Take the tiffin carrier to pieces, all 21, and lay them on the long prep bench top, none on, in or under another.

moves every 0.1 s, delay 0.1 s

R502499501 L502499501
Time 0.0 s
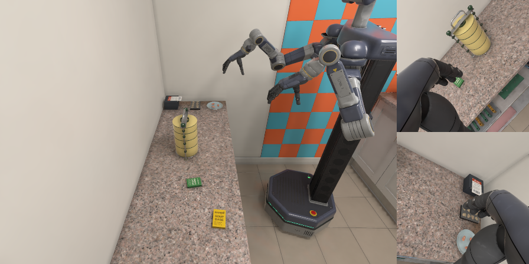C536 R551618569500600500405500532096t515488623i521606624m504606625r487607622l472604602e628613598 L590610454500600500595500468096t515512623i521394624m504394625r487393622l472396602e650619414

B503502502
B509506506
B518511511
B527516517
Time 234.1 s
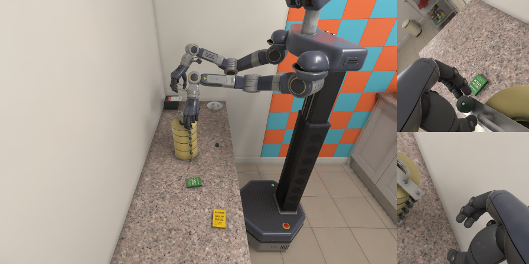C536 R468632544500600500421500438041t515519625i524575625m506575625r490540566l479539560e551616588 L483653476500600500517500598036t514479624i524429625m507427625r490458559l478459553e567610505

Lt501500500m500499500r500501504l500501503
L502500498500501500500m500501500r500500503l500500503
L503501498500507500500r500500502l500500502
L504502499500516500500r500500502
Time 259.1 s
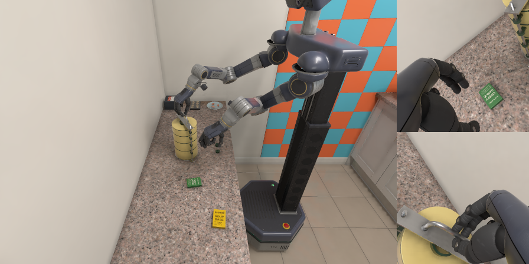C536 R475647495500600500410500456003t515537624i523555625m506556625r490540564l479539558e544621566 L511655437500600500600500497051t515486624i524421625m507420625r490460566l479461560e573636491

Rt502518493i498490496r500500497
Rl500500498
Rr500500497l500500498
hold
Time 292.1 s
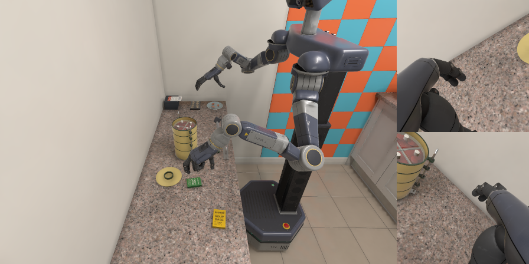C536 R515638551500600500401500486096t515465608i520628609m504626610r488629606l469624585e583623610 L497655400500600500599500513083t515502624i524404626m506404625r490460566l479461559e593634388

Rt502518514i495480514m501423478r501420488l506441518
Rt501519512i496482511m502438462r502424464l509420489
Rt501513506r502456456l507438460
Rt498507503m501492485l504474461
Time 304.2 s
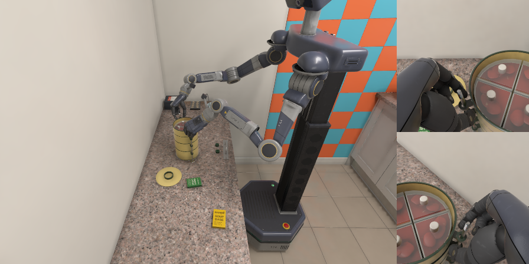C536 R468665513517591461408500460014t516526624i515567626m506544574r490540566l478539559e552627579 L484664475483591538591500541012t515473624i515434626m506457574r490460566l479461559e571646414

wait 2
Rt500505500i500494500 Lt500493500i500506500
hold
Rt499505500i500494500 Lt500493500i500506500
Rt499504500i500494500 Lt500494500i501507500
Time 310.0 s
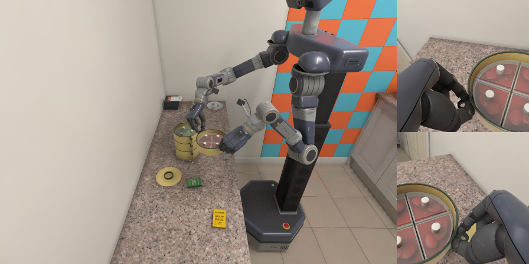C536 R499648450526591467422500438000t516536624i516555626m506545563r490543556l478542551e540618554 L523648419473590534578500562000t517463624i517444625m506455562r490457556l478458551e611658424

R509527484500498500500 L514527483499498500500e488504570
R508530486 L513529485499498500500e489498555
R507532486500499501500 L512531486499498500500e494495541
R507532487500499501500 L512532487499498500500e499494529
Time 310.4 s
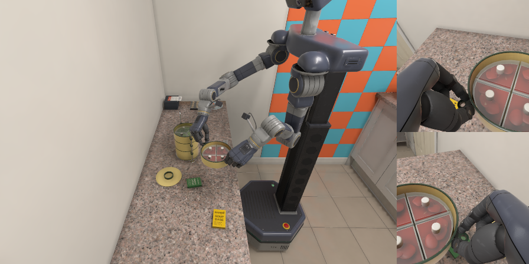C536 R503663442527591468424500435000t516536624i516555626m506545563r490543556l478542551e543624546 L529663411472590533576500565000t517463624i517444625m506455562r490457556l478458551e606660460

R508531488500499501500 L511531488499498500500e502495520
R508531489500498500500 L511530487499498500500e504496512
R507531488 L511529487500498500500e505497507
R506531489499499501500 L509529487500498500500
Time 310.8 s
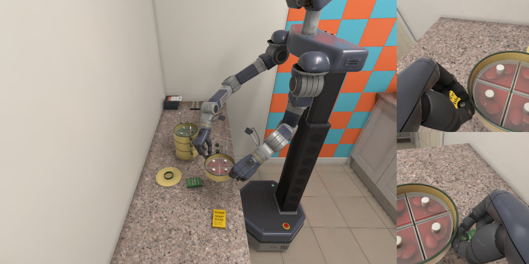C536 R506678435529591469426501433000t515536624i516555626m506545563r490543556l478542551e546627539 L533677406472590532575500567000t517463624i517444625m506455562r490457556l478458551e608658467

R505531491499499501500 L508529489499498500500
R504529494 L507528492
R502527496 L505525494e504500500
R501525497500500501500 L504523495
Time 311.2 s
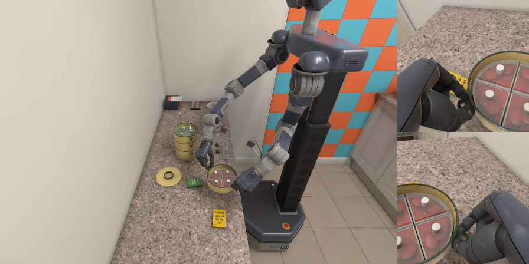C536 R508691431529590469426500432000t515536624i516555626m506545563r490543556l478542551e550631533 L536691402471591532574500568000t517463624i517444625m506455562r490457556l478458551e608657469

R501522499 L503521495499499501500
R500520501500500500500 L502519497
R500519502 L502518499
R499516502 L501516499
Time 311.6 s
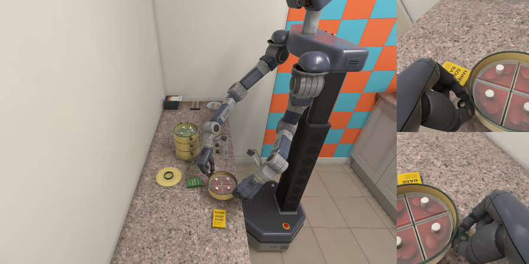C536 R509701430529591469427500432000t515536624i516555626m506545563r490543556l478542551e554633527 L537701402471590531573500568000t517463624i517444625m506455562r490457556l478458551e609657470

R499513502 L500512498
R499506502 L500506498
hold
hold
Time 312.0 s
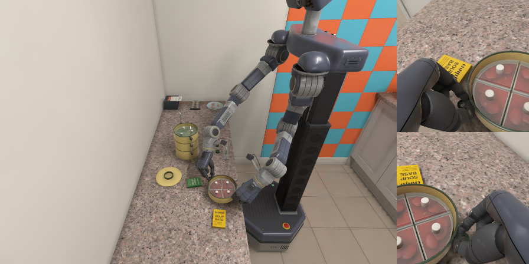C536 R509705430529591469427500432000t515536624i516555626m506545563r490543556l478542551e555633524 L536705401471591531573500568000t517463624i517444625m506455562r490457556l478458551e609657470

R499498503
hold
R499500502 L500499498
R499501502 L500501498
R499502501 L500501498
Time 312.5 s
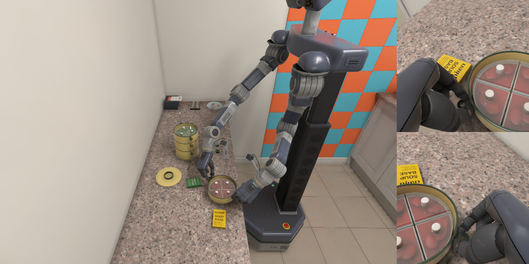C536 R509706430529591469427500432000t515536624i516555626m506545563r490543556l478542551e556633524 L536706401471591531573500568000t517463624i517444625m506455562r490457556l478458551e609657470

R499502502 L501501498
R499501502 L501501498
R499502502 L501501498
R499502502 L501501498
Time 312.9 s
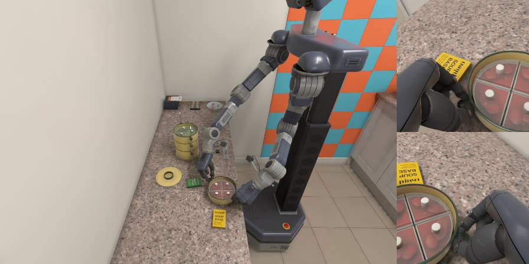C536 R509708430529591469427500432000t515536624i516555626m506545563r490543556l478542551e556633522 L536708401471591531573500568000t517463624i517444625m506455562r490457556l478458551e609657469

R499502502 L501501498
hold
hold
hold
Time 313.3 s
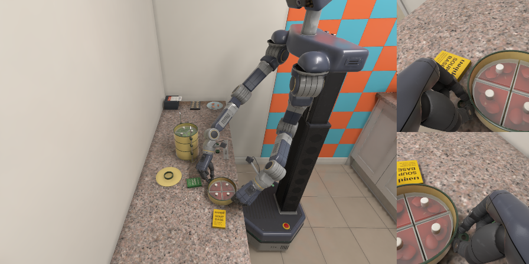C536 R508709430529591469427500432000t515536624i516555626m506545563r490543556l478542551e557633520 L536709401471590531573500568000t517463624i517444625m506455562r490457556l478458551e609657469

Rt500508498i502492497 Lt500492497i500508497
Rt500499500i500499500 Lt500501500i500501500
Rt500499500i500501500 Lt500502500i500498500
Rt500498500i499503500 L500497498t500502500i500497500
R500498502t500498499i500503499 Lt500502500i500497500
Rt500493499i499510499m500500502r500499502l500499501 L500498500500500500500t499507500i499492500m500500502r500501502l500501501
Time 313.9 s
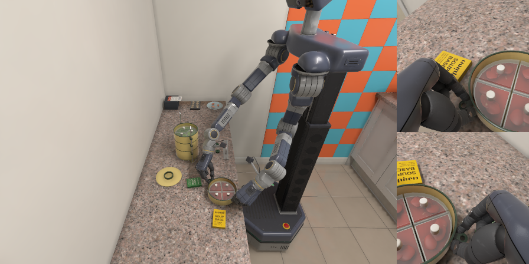C536 R508709430529591469427500432004t516532624i516558626m506545563r490543556l478542551e557633521 L536708401471591531573500568004t517467624i517441625m506455562r490457556l478458551e609657469

Rt499488500i499513500m500497504r500500504l500500503 Lt499511500i499490500m500503504r501504503l501503503
Ri499510500m500500505r500499504l500499504 Lt499509500m500502508r500501505l501502505
Rt500497500m500498505r500498506 Lt499504500m500500506r500501504
Rt500501500m500500506r500498505l501498504 Li499498500m500500506r500499505
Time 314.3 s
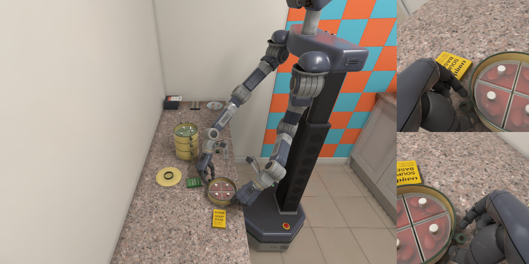C536 R508709430529591469427500432020t515521624i515570625m506544567r490542560l478541555e557633520 L536708401471591531573500568017t516477624i516431625m506457568r490459560l478461555e609657469

R500494503m500500505r500499504 L503495499m500500504r500501505l500499503
R498486505m500501504l501499503 L505487497
R496479508m500500502r500500502e488497520 L507481495m500500502r500500502l500500502
R495476509m500500502l500500502 L509478493r500500501l500500501
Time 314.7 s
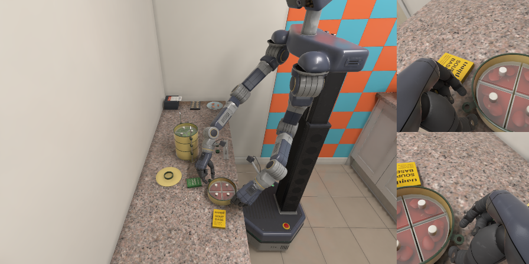C536 R507705432529591469427500432018t515523624i515570625m506543573r490540565l479539558e554632526 L537705399471591531573500568018t515477624i515430625m507457573r490460565l478460558e609657468

R495472511t500503500i500497500m500500501l500500501 L506477496498500498500l500500501
R498467515t500500501i500501500 L500477502495501495500
R501463520t500499500i500501500 L493482509492502492500t500497500i500503500l501501501
R505460524 L488490516489502490500t500492499i501508499m500499498r500500498l501501499
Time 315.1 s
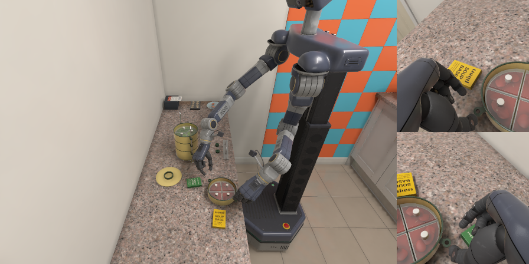C536 R505692437528591469427500432017t515524625i515570625m507543574r490540566l479539560e549631539 L539695398476594526574500568018t515477624i515430625m507457574r490460566l478460559e610657468

R507459525e493496535 L485495519488502490500t500497500i500503500m500499500r500499500l501501500
R507458526t500499500e494494532 L484497520488502490500t500502500i500498500r500500501l500500501e506499502
R507458526t500499500i500501500e496494529 L485501518488502490500r500500501l500500501
R507458525t500499500e497493526 L487508515489501491500t500502500
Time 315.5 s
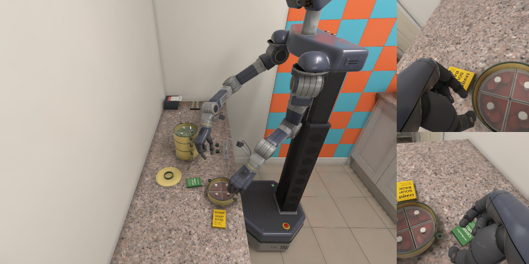C536 R507676447528591469426499432019t515523624i515571625m507543574r490540566l479539560e547630551 L533694405490599511575500566013t515473624i515433625m507456574r490459566l479461559e613656469

R506459526t500498500i500501500e497492525 L490513511493501494500i499500500
R506459529t500499500i500501500e498491525 L496515505497501497500
R503461533500501499500t500499500e500491526 L500512501
R500465537500502499500e502493527
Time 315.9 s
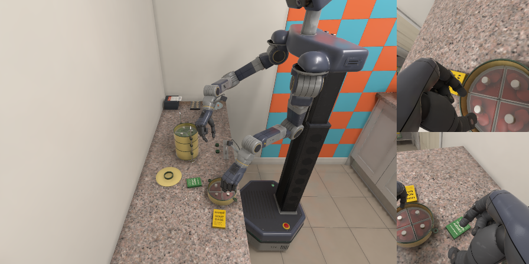C536 R509656461528591469426499433021t515521624i515572625m507543574r490540566l479539560e547626566 L529699409500600500576500564016t515475624i515431625m507456574r490460566l479461560e614656468

R496471541499503499500e505495528
R491477544499504499500e509496528
R487484545499505499500e511498527
R484491546499506499500
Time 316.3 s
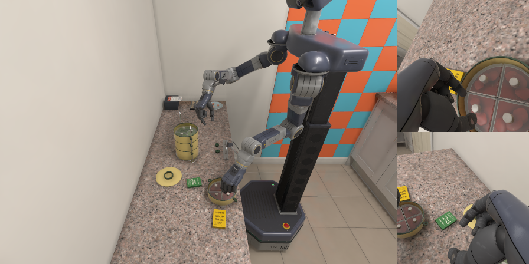C536 R506644479526590466422499438022t515521624i515572625m507543574r490540566l479539560e551625579 L529700409500600500576500564016t515475624i515432625m507456574r490460566l479461560e614656468

R483495546499506499500
R484495546500506499500
R483495546500506500500e513498520
R484495546499506500500e513497519
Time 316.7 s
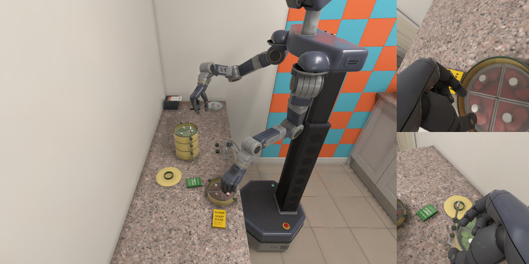C536 R500642497524589462417499445022t515521624i515572625m507543574r490540566l479539560e556626586 L529700409500600500576500564016t515475624i515432625m507456574r490460566l479461560e614657468

R484494545499507499500
R485494545499507499500
R487495541500506499500
R488495536500505500500
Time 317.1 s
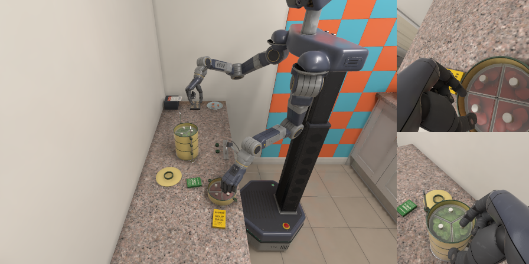C536 R492640518521589459411499454022t515521624i515572625m507543574r490540566l479539560e562626594 L529700409500600500576500564016t515475624i515432625m507456574r490460566l479461560e614656468

R490496528500504500500
R492497519e501494506
R496498510500501500500
hold
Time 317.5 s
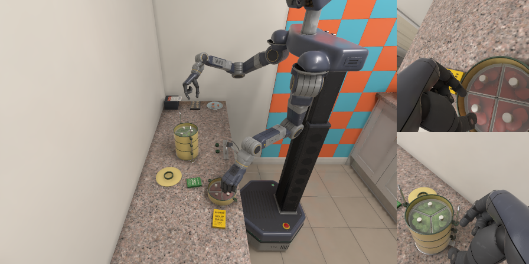C536 R487638531519588457409500459022t515521624i515572625m507543574r490540566l479539560e564624597 L529700409500600500576500564016t515475624i515432625m507456574r490460566l479461560e614656469

hold
hold
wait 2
R501500499 L500500499
hold
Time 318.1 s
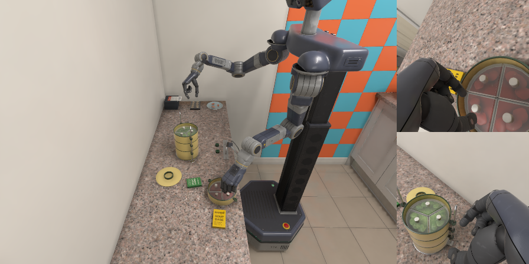C536 R487638531519588457409500459022t515521624i515572625m507543574r490540566l479539560e564624597 L529700409500600500576500564016t515475624i515432625m507456574r490460566l479461560e614657468

hold
R501499499 L501500500
hold
L501501500
L502505500t500495499i501505499m500500499r500500499l500500499
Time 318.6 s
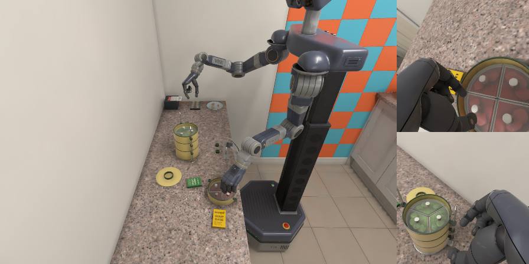C536 R487638531519588457409500459022t515521624i515572625m507543574r490540566l479539560e564624597 L528700409500600500576500564016t515475624i515432625m507456574r490460566l479461560e614657468

L503510500t500501500i501500500m499500500r499500500l500499500
L503512500t500496499i501505499r500500499
L502512499t500502501i500498501m500500501r500500501l500500501
L502512499t500496499i500504499m500501500r501500500l500501500
